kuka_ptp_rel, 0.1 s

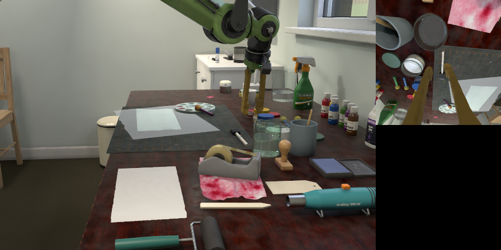R joints 29 47 119 16 84 -92, 859 -378 122, 22 19 -96, -87 49 -10, 32. Torso joints 180. Camera -133 -969 386, 73 62 -27, 65 -76 0

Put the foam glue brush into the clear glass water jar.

PTP_REL {A1 0.21, A2 0.46, A3 0.85, A4 1.92, A5 0.43, A6 2.42}
